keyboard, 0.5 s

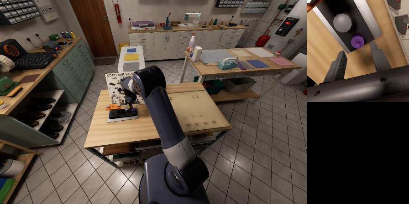R -168 637 524, 0 100 0, 11 0 99, 45. Base. Head -8 49. Camera 754, 0 75 66, 100 0 0

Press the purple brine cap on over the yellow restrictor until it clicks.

> d8 r90 s11
